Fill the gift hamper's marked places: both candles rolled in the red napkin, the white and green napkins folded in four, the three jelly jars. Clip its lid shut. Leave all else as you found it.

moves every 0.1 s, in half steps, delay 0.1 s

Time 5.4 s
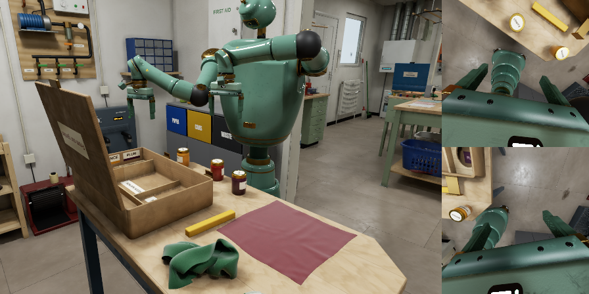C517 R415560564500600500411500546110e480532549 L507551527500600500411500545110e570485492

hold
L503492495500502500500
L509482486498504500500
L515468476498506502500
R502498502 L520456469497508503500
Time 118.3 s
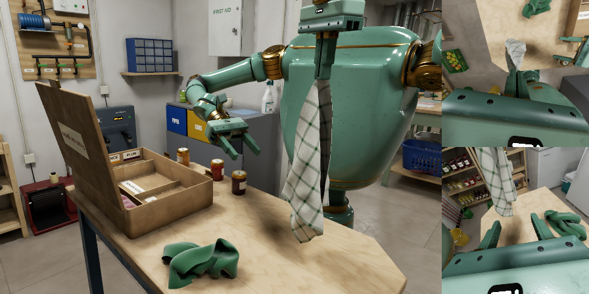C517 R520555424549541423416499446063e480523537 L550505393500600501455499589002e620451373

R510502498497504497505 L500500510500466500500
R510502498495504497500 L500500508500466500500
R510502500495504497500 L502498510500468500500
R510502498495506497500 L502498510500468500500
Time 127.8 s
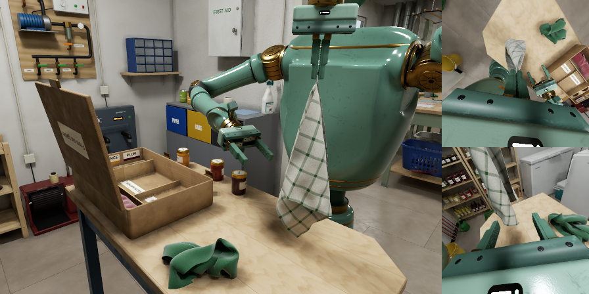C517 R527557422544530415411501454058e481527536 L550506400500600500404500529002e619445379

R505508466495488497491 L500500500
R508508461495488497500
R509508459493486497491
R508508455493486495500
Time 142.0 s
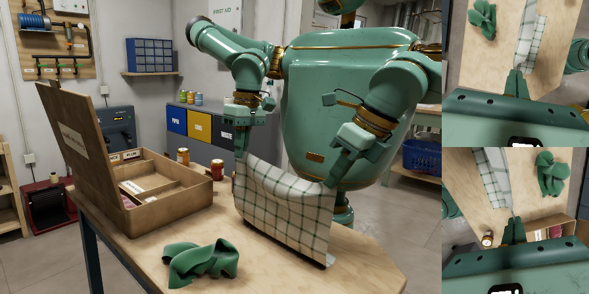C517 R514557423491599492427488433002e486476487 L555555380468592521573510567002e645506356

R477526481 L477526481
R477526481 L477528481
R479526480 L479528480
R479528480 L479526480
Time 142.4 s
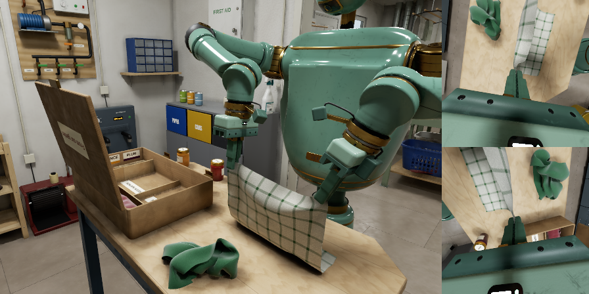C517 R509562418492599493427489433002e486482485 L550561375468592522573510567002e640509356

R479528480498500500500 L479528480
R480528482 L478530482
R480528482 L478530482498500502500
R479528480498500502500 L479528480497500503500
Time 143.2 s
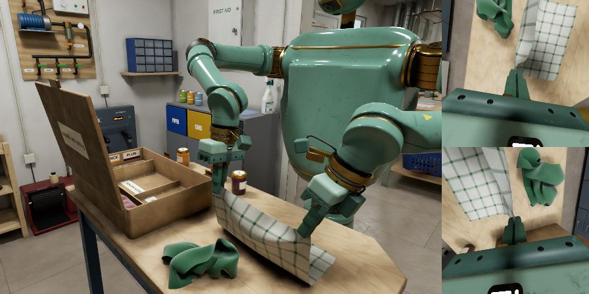C517 R500575410491599491427487433002e487493480 L540574367466592520573512567002e631515357

R488518490 L490520490
R492514494 L492512492
R495508497498500500500 L495506497
hold
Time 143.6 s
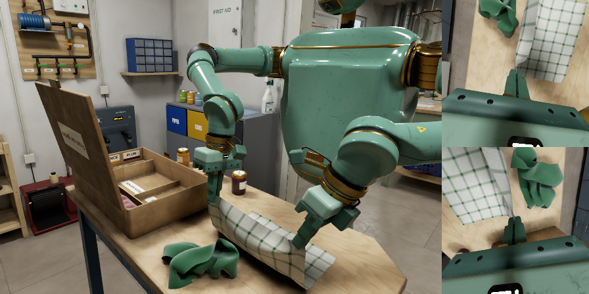C517 R498579408490599491427486433002e488497478 L538578365466592520573513567002e629517358

hold
hold
hold
R505498505498500502500 L505498505497500503500
R508498510497500505500 L511498512495500505500
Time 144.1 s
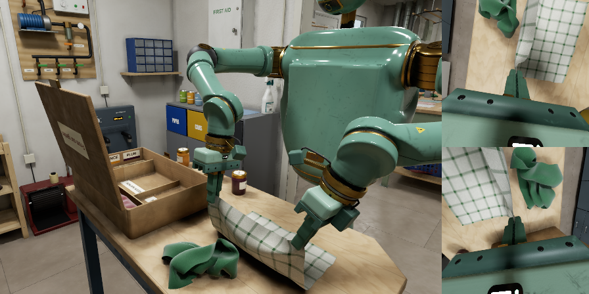C517 R498579408490599490427486433002e488497479 L538578365466592520573513567002e629517358

R514496515494500508500 L518498516494500508500
R517498521492500508500 L522500518492500510500
R520500524490500510500 L525500521490500510500
R523500528490500510500 L528500524490500510500
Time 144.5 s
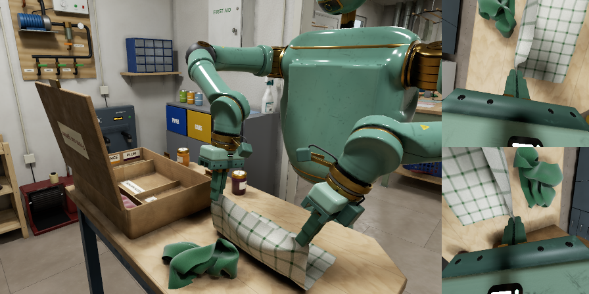C517 R500579410485598486428480434002e486495481 L541578367461591515572520566002e634517357

R525498527490500512500 L528500526489500513500
R525500529490500512500 L528500526489500513500
R525502527489500513500 L526502525489500513500
R522504526489500513500e498492502 L526504525489500513500
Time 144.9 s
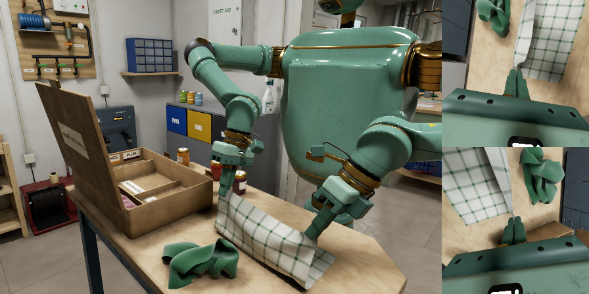C517 R505579416477595479430469436002e485493483 L547578373453588508570531565002e643518358

R522506526489500513500e502496498 L526506525489500513500
R522508524489500513500e505502493 L526508523490500512500
R522508524490500512500 L523510521490500512500
R522510524490500512500 L523512521490500512500
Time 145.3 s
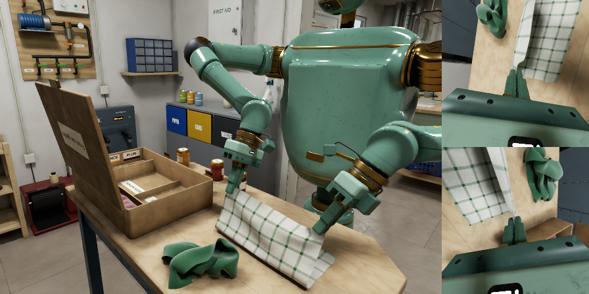C517 R509580421468590470434457439002e485492483 L552579377445584501566543562002e651519360

R519514522490500512500 L521514520488500511500
R519516520490500510500 L521516520488500511500
R519518520490500510500 L520518518490500510500
R519520520490500512500 L520520518490500512500
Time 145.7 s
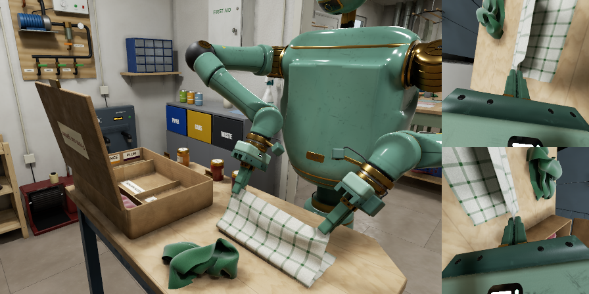C517 R514583426461585464438447443002e486495481 L556582382439579494562553558002e657522362

R518522518490500512500e506546490 L520522518490500512500
R518524516490500510500e502562502 L520524516490500510500
R518526516492500508500e503560503 L518526516492500508500
R516528515492500508500e505560505 L518528515492500508500
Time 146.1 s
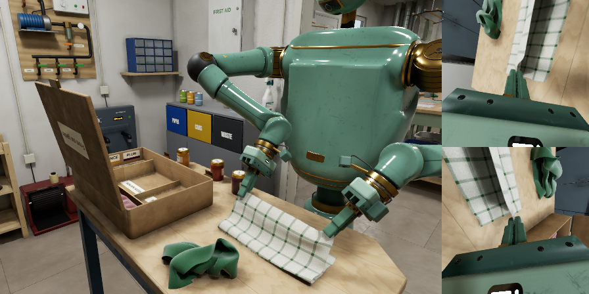C517 R518587430455579458442438447002e488505479 L560587385432573489558562554002e662526365

R515528513492500508500e507564511 L515528513492500508500
R513526511494500508500e506566517 L513526511494500508500
R508520510495500507500e504554518 L510520508495498505500
R506516507497500505500e503540516 L508514506497500505500
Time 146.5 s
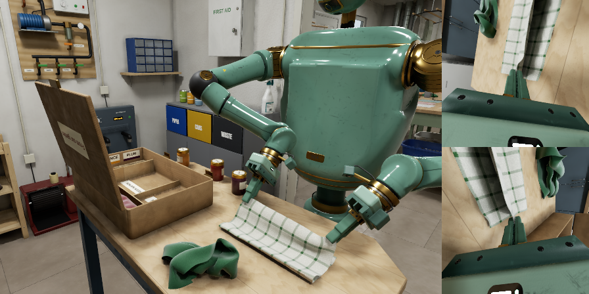C517 R521593432451574454446432450002e489518481 L563593388428568485554567550002e665530368

L505506503498500502500
R502502502 L502502502
hold
hold
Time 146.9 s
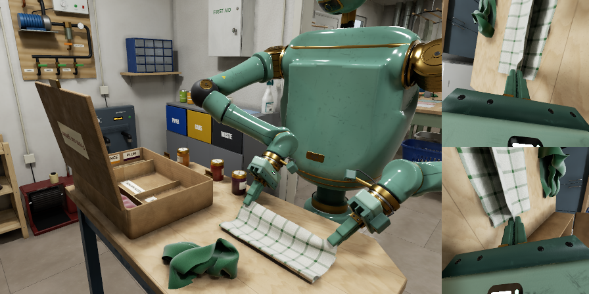C517 R522595433449572453447431451002e490523483 L564595389427567484553569549002e666531369

hold
R505508505498500502500 L503508503496500501500
R510516510497500503500 L505520505
R513522513 L508524508497500503500
R513522513e509536512 L511522512
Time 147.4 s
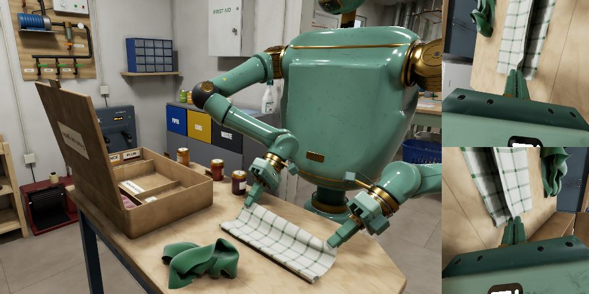C517 R523597434449571452448430452002e491526483 L565598390427566483552570548002e666534371

R510520510e508538517 L511520512
R508518508498500500514e506532517 L510516508500500500514
R505510505498500500508 L507510505500500500508
R503504503500500500503 L503506503500500498509
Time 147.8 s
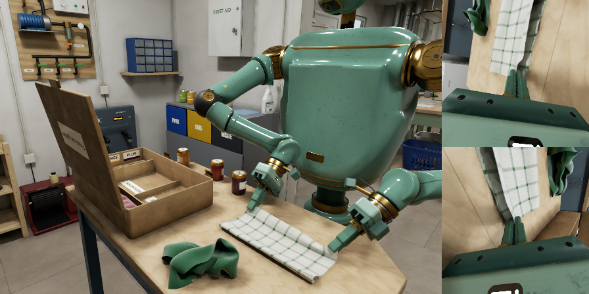C517 R525601436448571451448429452010e492532486 L567601392426565483552571548004e667535372

R502500502
R502498502 L500498502
R506496507503500495500 L507496505503500497500
R511496512508500492500 L514496509508500492500
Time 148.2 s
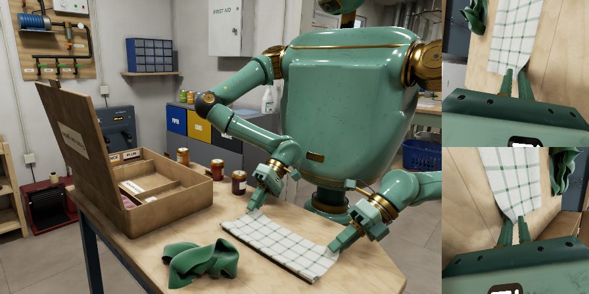C517 R525602437448571451448429452013e492533486 L567602392427566483552570548013e667536372

R516496515512500489500 L517496511511500487500
R518496515513500487505 L519496512513500487505
R518496516513500485500 L522496514515500484500
R518494516515500482500 L523494513515500482503
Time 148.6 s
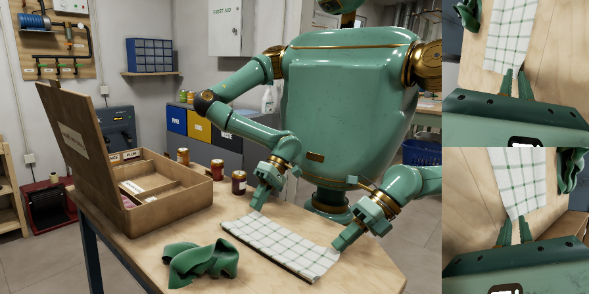C517 R529601440455579458442439447018e490530487 L571601394433573489558561554018e667531370

R518486516516500482500 L521484510515500482500
R515478513516502482504 L518476506515500482500
R510476506511504485500 L511480504511500485500
R504478499506510488503 L506486501504498489500
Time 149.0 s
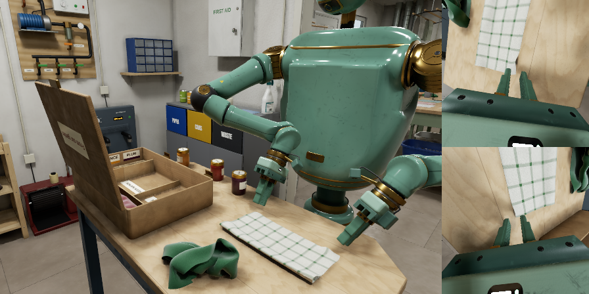C517 R532599443464587466436451441022e488527487 L575598396441581496564549559020e668527368

R501476496505516487500 L503490495500498490500
R501472496507518484503 L503488493498496490504
R503468493506522480500 L503484493497496488500
R504464491505524478504 L505484493497496484504
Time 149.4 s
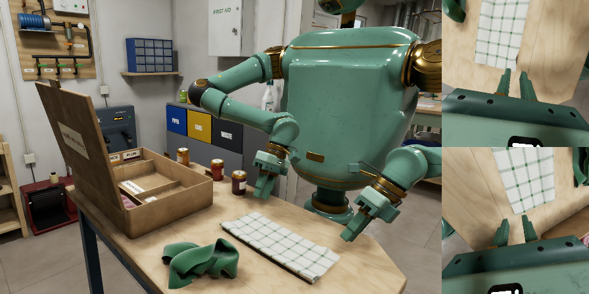C517 R532593442470592474426461446028e487522488 L576596395448585496567543561021e666526367

R504462491507524478500 L504484491497496484500
R504462489508526480503 L505484493497494484500
R505468485506528482500 L506482492497494484500
R506476482503530487500 L505482493497496484503
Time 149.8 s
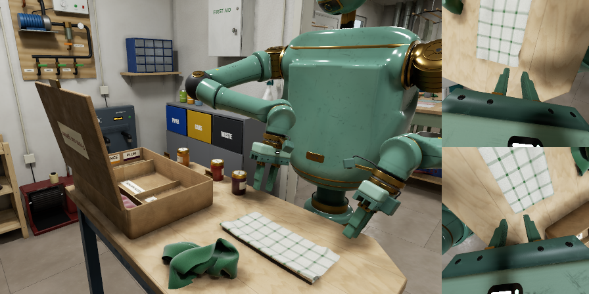C517 R533586440481597483412475459035e484516488 L577592394458590493569537562025e663525365

R507482478502530489500 L505484493497496484500e473492488
R506486474500532492504 L506484492498494484500
R508488472501534494500 L506482492498494484500
R508490472501534494500 L506482490497496484503
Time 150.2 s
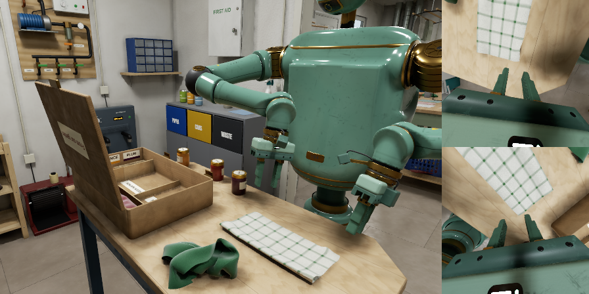C517 R534582435486598488403484480039e486513485 L578589392468594490570531564028e658524363

R508490472501532494500 L505482487496496482500
R506490474501532494505 L505482485497496484503
R506490474501534494500 L502480483499496486500
R508490472501534494500 L503480479501498485504
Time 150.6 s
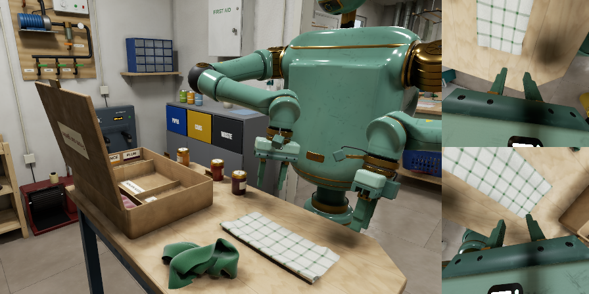C517 R536580430488599492401488504044e488511479 L579585389480597487571524566034e653522361

R508490472501532494500 L503480475504498489500
R506490472501532494504 L502482473504498491504
R506490472501534494500 L501480469506500492500
R508488472501534494500 L500478463506500492504
